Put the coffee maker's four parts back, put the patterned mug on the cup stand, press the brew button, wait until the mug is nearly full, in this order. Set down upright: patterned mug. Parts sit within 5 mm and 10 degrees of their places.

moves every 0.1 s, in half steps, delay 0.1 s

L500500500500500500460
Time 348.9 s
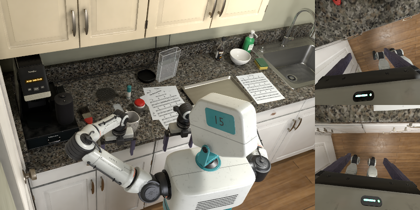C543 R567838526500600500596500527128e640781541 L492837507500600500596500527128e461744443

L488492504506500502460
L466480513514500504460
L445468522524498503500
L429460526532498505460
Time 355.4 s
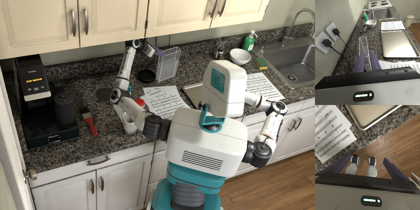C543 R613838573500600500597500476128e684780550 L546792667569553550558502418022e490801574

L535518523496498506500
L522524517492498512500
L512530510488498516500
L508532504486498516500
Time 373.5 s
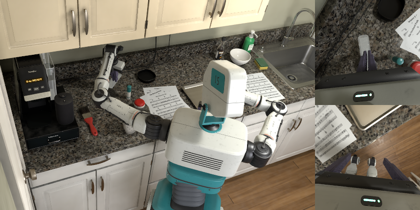C543 R613838573500600500597500477128e684780550 L479833646508596526595500470005e467788555

L581510550500438500500
L577512534502438500500
L569516518502438500500
L558520502500440500500
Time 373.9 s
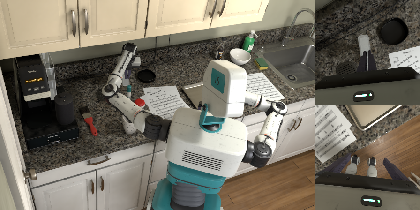C543 R613838573500600500597500477128e684780550 L498836656493596527598501522005e480791569

L550522491498442498500
L538524485498450498500
L526528487500462498500
L514532492500480498500
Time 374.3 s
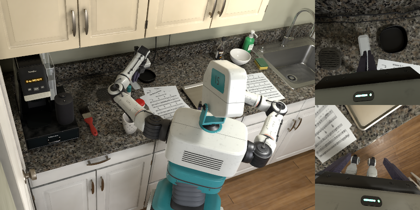C543 R613838573500600500597500477128e684780550 L506840654485596522585501553005e485794572

L504532496e498506498
L500524500
L500518500
L500510500500498500500
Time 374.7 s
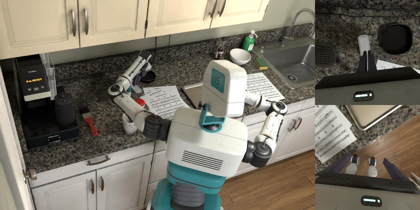C543 R613838573500600500597500477128e684780550 L507846653485597521582500558005e485795572

hold
hold
L500502500500500500530
hold
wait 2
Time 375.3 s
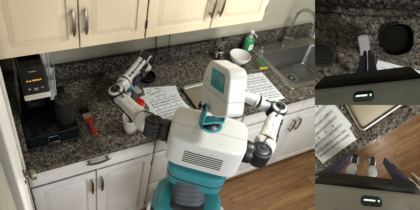C543 R613838573500600500597500477128e684780550 L507847653484597521581500559005e485796572

hold
hold
L500498500
L500486502502500502500
